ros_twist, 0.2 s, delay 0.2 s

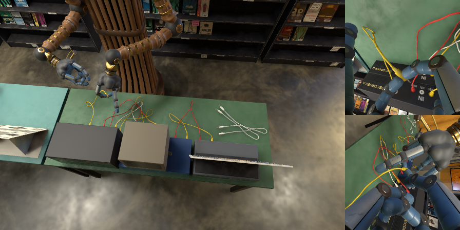R 456 -68 1029, 32 86 -40, 87 -9 49, 0, tips 0 16 154, 17 0 179, 0 -24 111, -17 0 179. L 523 53 970, 37 -31 -88, -55 68 -48, 5, tips 0 13 161, 120 0 176, 0 -12 160, -129 0 171. Base. Camera 1104 538 2061, -41 -6 -91, -9 100 -3

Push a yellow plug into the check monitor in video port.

right_twist: {linear: {x: 0.040, y: 0.110, z: -0.062}, angular: {x: 0.00, y: 0.00, z: 0.00}}
right_gripper: {position: 0.000}
right_thumb: {thumb_x: 0.000, thumb_y: 0.000, thumb_z: 0.000}
right_index: {index_x: 0.000, index_y: 0.000, index_z: 0.000}
right_middle: {middle_x: 0.000, middle_y: 0.000, middle_z: 0.000}
right_ring: {ring_x: 0.000, ring_y: 0.000, ring_z: 0.000}
left_twist: {linear: {x: 0.002, y: -0.003, z: 0.006}, angular: {x: -0.30, y: -0.32, z: -0.42}}
left_gripper: {position: 0.000}
left_thumb: {thumb_x: 0.000, thumb_y: 0.000, thumb_z: 0.000}
left_index: {index_x: 0.000, index_y: 0.000, index_z: 0.000}
left_middle: {middle_x: 0.000, middle_y: 0.000, middle_z: 0.000}
left_ring: {ring_x: 0.000, ring_y: 0.000, ring_z: 0.000}
cmd_vel: {linear: {x: 0.000, y: 0.000}, angular: {z: 0.00}}
